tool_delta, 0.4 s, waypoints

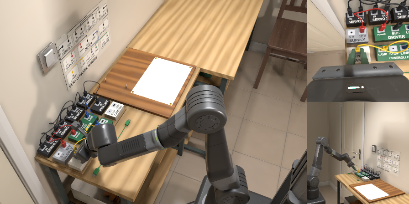R -279 985 664, -55 80 23, 39 0 92, 14. Base. Camera 1045, 0 72 69, 100 -1 0

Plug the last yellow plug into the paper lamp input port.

R500499501500499500486 B500500500
